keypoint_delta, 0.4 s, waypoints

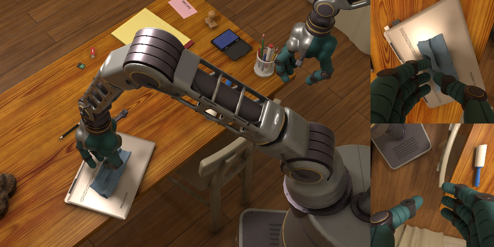R 427 1403 1109, -2 100 1, -86 -3 51, 46, tips 0 -38 232, 37 35 235, 0 36 234, -37 35 234. L -253 1590 869, -4 100 2, 74 5 -67, 6, tips 0 18 231, 37 -17 235, 0 -17 234, -37 -16 235. Camera 1679, 2 84 54, 100 -2 0

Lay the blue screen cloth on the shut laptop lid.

R500500500496500503504500498t500500500i500500500m500500500r500500500 L524516496508500505489499490t500501501i500500500m500500500r500499500
